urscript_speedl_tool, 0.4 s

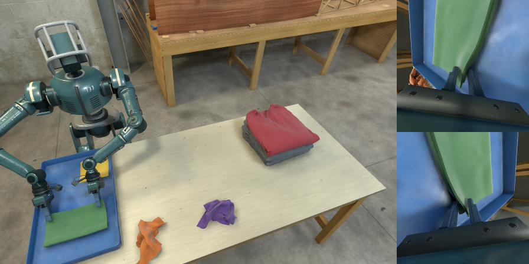R -713 1103 536, 23 79 -57, 25 -61 -75, 24. L -501 1102 610, 16 79 -60, -25 62 75, 24. Base. Camera 1938, 0 70 71, 100 0 0

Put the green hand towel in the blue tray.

speedl(in_tool([0.000, -0.035, -0.022, 0.11, 0.01, 0.01]), a=5) # right
rq_move(199) # right
speedl(in_tool([0.000, 0.032, -0.025, -0.13, 0.00, 0.00]), a=5) # left
rq_move(199) # left
set_base([0.000, 0.000, 0.000])
